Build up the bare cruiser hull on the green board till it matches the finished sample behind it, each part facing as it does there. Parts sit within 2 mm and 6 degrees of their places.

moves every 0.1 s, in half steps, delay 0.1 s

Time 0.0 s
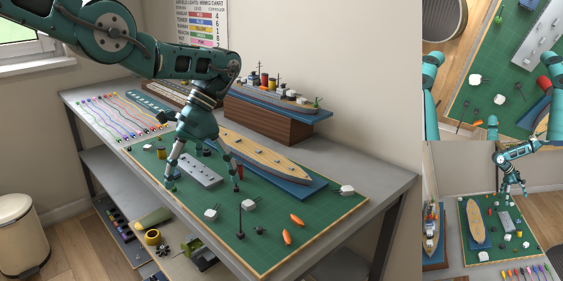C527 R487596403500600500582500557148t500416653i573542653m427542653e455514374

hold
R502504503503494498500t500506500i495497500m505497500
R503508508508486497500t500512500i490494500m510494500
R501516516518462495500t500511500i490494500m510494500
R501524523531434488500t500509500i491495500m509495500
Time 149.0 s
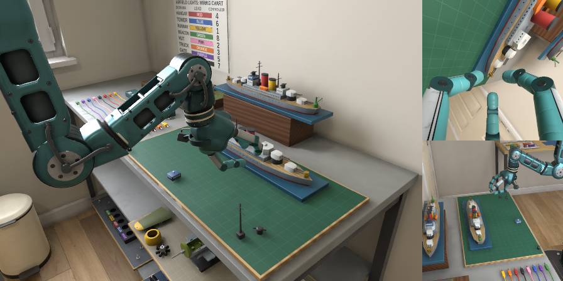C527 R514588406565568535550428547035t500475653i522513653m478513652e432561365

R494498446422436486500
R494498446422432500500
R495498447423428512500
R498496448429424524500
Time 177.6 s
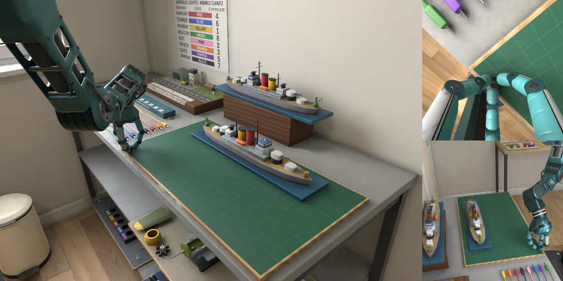C527 R426615473500600500583500444011t500489653i514508653m488507652e432553398

R506468498500502500500
R524428493500510500500
R550390485500520500500
R587368474500534500500
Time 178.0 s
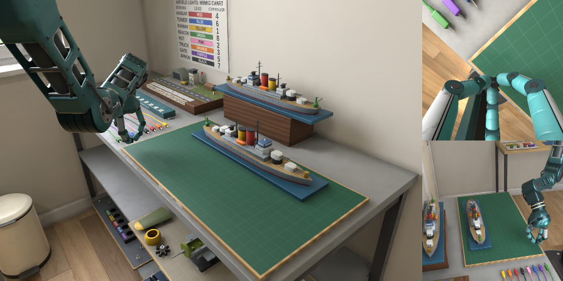C527 R429604472500600500580500440011t500489653i514508653m488507652e433554397

R616368464499544498500
R630398459497550499500
R632432460497552499500
R634466461497552499500i496497498m501500500
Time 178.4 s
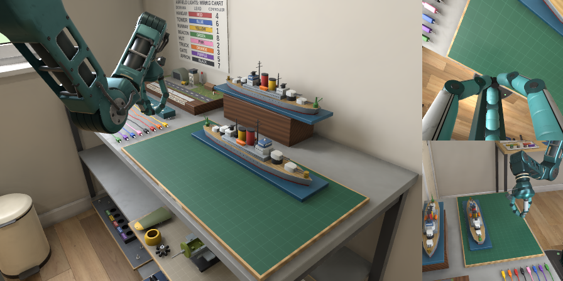C527 R453580465500600501557501418011t500489653i514508653m488507652e440553396

R634490461499552498500
R634498458499552498500
R634498458499552498500
R635500460499552498500
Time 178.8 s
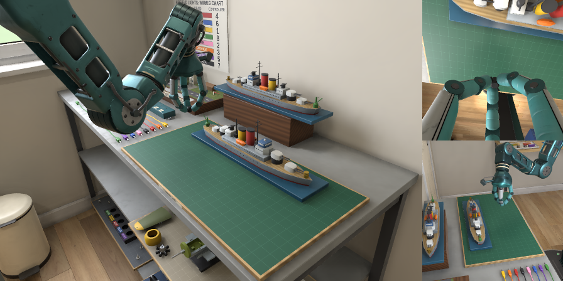C527 R482577456500600500522500402011t500489653i514508653m488507652e450552393

R634500461499552498500
R632500462499552498500
R631500461501552497500
R620504463501546497500
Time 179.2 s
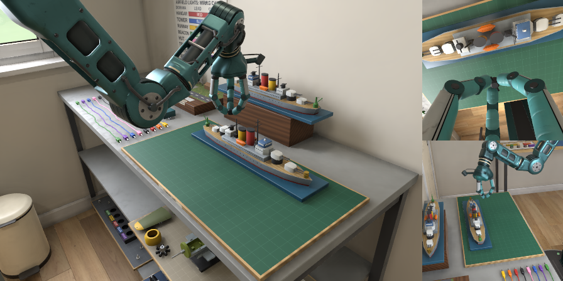C527 R510577447499600500483500401011t500489653i514508653m488507652e461549392

R604512467501540497500
R567542481499526498500
R533570492499512498500
R511568498501504497500
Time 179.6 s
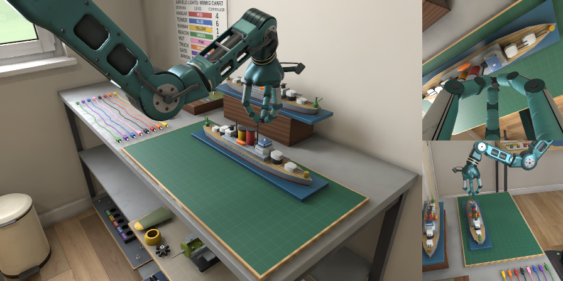C527 R529583441499600500459499409011t500489653i514508653m488507652e470544391

R500548500
R498526501
R500512500
R500504500
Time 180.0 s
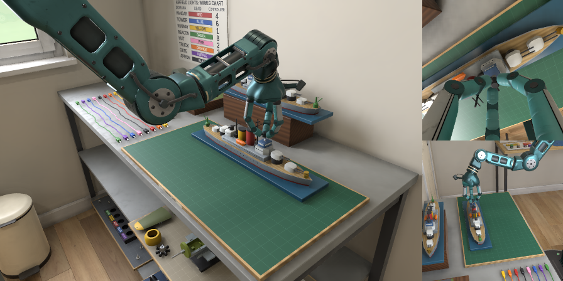C527 R530592441500600500458500409011t500489653i514508653m488507652e468546389

hold
hold
R498502501500494500500
R499504503500488500500
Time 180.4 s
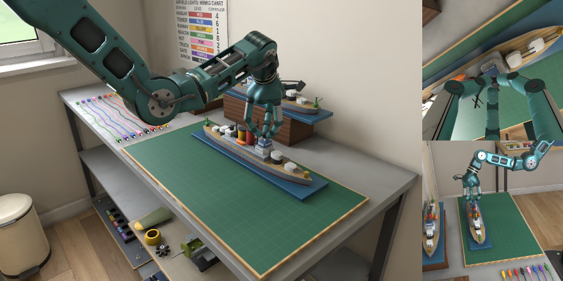C527 R530592441500600500459500409011t500489653i514508653m488507652e468546389

R501508502500490500500
R500512500
R500514500
R500512500
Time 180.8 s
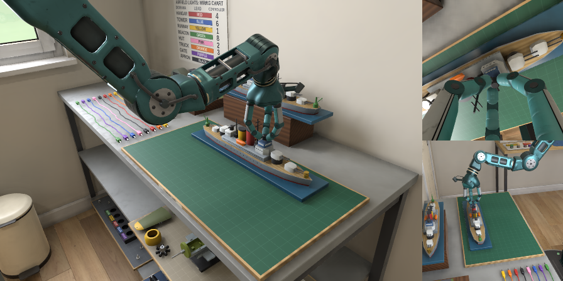C527 R530594441500600500464500407011t500489653i514508653m488507652e469546389

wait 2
Rt500502499i497498499m501500500
R500500500t500501500i499499500
Rt500499500i501500500m499500500
Rt500498500i501501500m499501500
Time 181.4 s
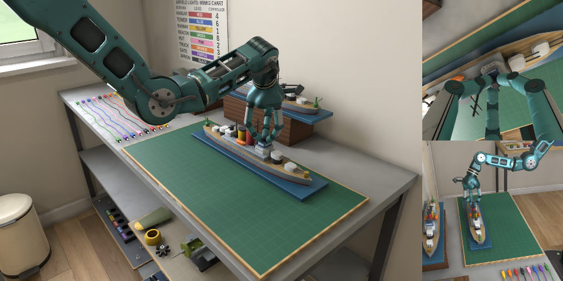C527 R530595441500600500464500407011t500489653i515508653m488507652e468546389

R500498500t500498500i502501500m498501500
Rt500497500i502501500m497502500
R500496500t500493500i504503500m495503500
R500492500t500496500i501500500m498501500
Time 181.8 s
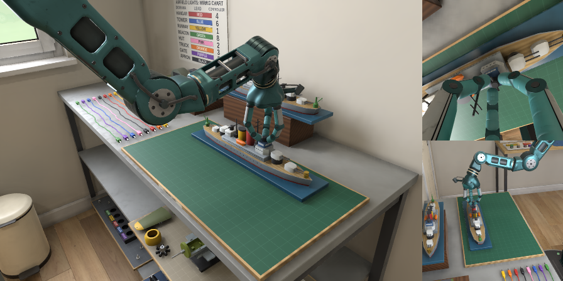C527 R530595441500600500464500407016t500487653i516509653m486508652e468546389

R500480500t500492500i505503500m495503501
R500462500t500489500i509505500m491505501
R495434496t500485500i513508500m486508501
R485414489t500483500i515509500m484509500
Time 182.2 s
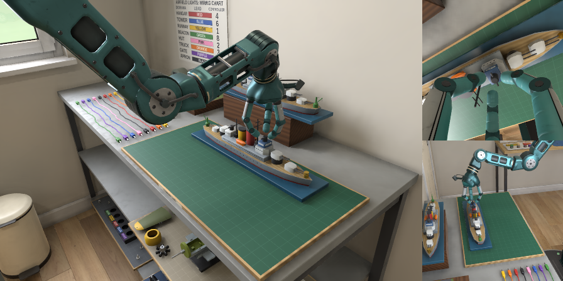C527 R530590441501600500464500407031t500477653i522513653m480512653e469546389

R455434466t500485500i513508500m486508500
R421468442499498503500i507504499m492505499
R396490423
R386500416
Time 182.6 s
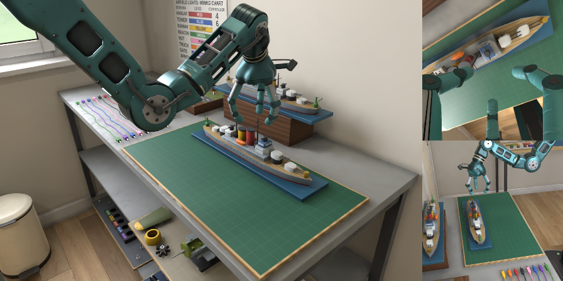C527 R521577435501600501464501407068t500458653i537521653m464521653e464549386

R391522420
R410540433497498502500
R444548458
R476544483
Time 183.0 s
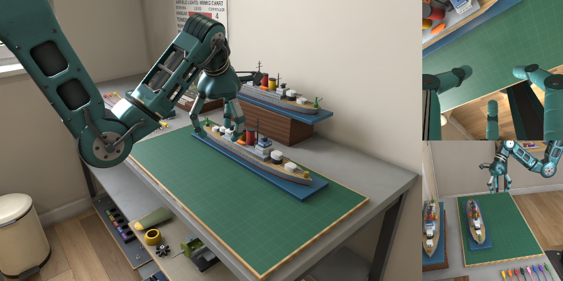C527 R498581418501600500465501406070t500457653i537522652m463522652e445559373

R495528496
R500510500
hold
hold
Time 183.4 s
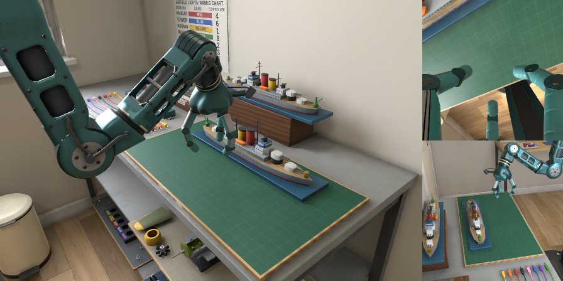C527 R495587416500600500465500406070t500457653i537522652m462522652e440560370

hold
hold
hold
hold
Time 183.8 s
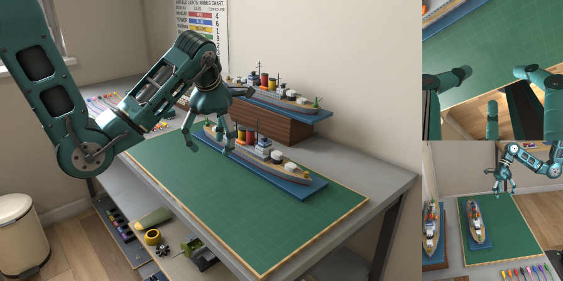C527 R495587416500600500466500406070t500457653i537522652m462522652e440560370

hold
hold
hold
hold
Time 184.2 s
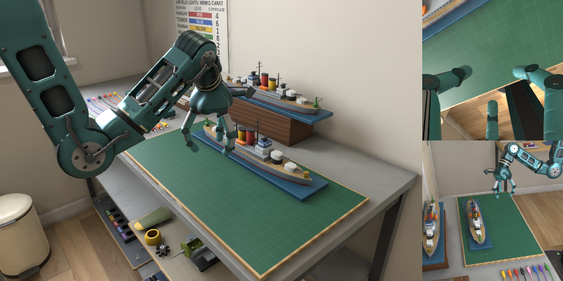C527 R495587416500600500466499406070t500457653i537522652m462522652e440560370

hold
hold
hold
hold
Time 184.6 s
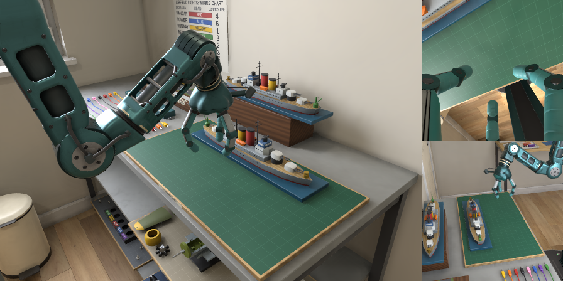C527 R495587416500600500466499406070t500457653i537522652m462522652e440560370

done
